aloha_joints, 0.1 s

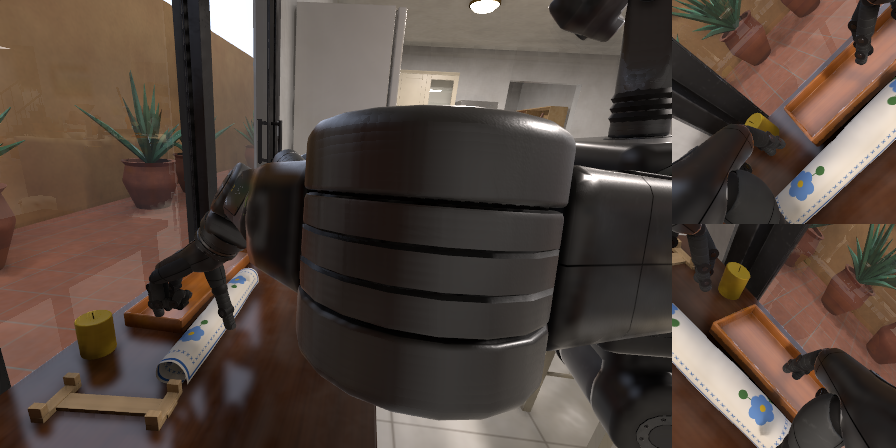R joints 95 20 -90 72 67 -57 36, 660 -41 862, 0 0 -100, 93 37 0, 96, tips 15 -12 123, 24 106 124, 6 106 125, -10 40 66, -21 39 60. L joints 104 36 -103 90 62 -60 62, 625 158 859, 0 0 -100, -100 4 0, 96, tips 15 12 123, 24 -106 124, 7 -106 125, -10 -39 71, -22 -39 63. Torso joints 205. Base. Camera 331 531 1145, 21 -94 -28, -97 -23 6
[1.807, 0.637, -1.796, 1.573, 1.084, -1.039, 1.088, 1.00, 0.015, 0.012, 0.123, 0.024, -0.106, 0.124, 0.007, -0.106, 0.125, -0.010, -0.039, 0.071, -0.022, -0.039, 0.063, 1.661, 0.356, -1.567, 1.255, 1.172, -0.996, 0.631, 1.00, 0.015, -0.012, 0.123, 0.024, 0.106, 0.124, 0.006, 0.106, 0.125, -0.010, 0.040, 0.066, -0.021, 0.039, 0.060, 0.205, 0.000, 0.000, 0.000]

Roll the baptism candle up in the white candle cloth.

[1.802, 0.624, -1.793, 1.539, 1.094, -1.030, 1.066, 0.97, 0.015, 0.005, 0.124, 0.024, -0.097, 0.125, 0.007, -0.098, 0.125, -0.010, -0.040, 0.066, -0.021, -0.039, 0.060, 1.657, 0.338, -1.563, 1.212, 1.183, -0.988, 0.603, 0.97, 0.015, -0.005, 0.124, 0.024, 0.096, 0.125, 0.006, 0.099, 0.125, -0.010, 0.040, 0.066, -0.021, 0.039, 0.060, 0.205, 0.000, 0.000, 0.000]
